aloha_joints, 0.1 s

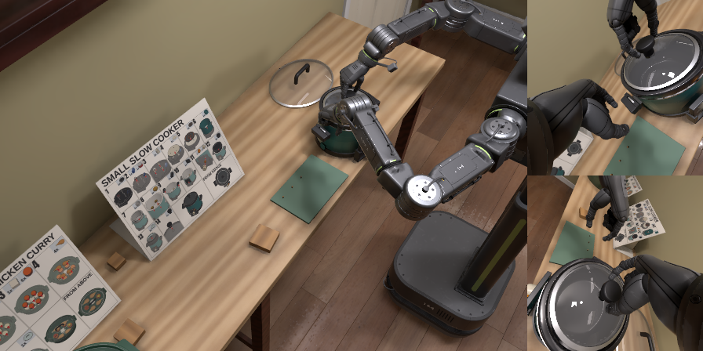R joints 100 -1 -90 71 90 -57 14, 528 187 211, 0 -1 -100, 49 87 0, 24, tips 3 14 105, 23 63 105, 5 37 56, -9 36 50, -19 34 45. L joints 83 79 -72 110 89 -64 7, 503 331 200, 0 -1 -100, -91 42 0, 22, tips 13 -15 105, 13 -63 105, 5 -36 62, -8 -34 55, -18 -33 50. Torso joints 732. Base. Camera 31 1332 1399, 36 -49 -80, -81 -59 0
[1.457, 1.374, -1.262, 1.920, 1.545, -1.118, 0.125, 0.27, 0.013, -0.015, 0.105, 0.013, -0.063, 0.105, 0.005, -0.036, 0.062, -0.008, -0.034, 0.055, -0.018, -0.033, 0.050, 1.739, -0.026, -1.579, 1.234, 1.578, -0.988, 0.244, 0.30, 0.003, 0.014, 0.105, 0.023, 0.063, 0.105, 0.005, 0.037, 0.056, -0.009, 0.036, 0.050, -0.019, 0.034, 0.045, 0.732, 0.000, 0.000, 0.000]

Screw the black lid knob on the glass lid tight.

[1.457, 1.373, -1.262, 1.919, 1.545, -1.119, 0.125, 0.27, 0.012, -0.015, 0.105, 0.013, -0.063, 0.105, 0.005, -0.037, 0.063, -0.008, -0.034, 0.055, -0.018, -0.033, 0.050, 1.738, -0.026, -1.578, 1.234, 1.578, -0.988, 0.244, 0.15, -0.004, 0.023, 0.105, 0.029, 0.054, 0.105, 0.005, 0.037, 0.057, -0.009, 0.036, 0.051, -0.018, 0.034, 0.045, 0.732, 0.000, 0.000, 0.000]
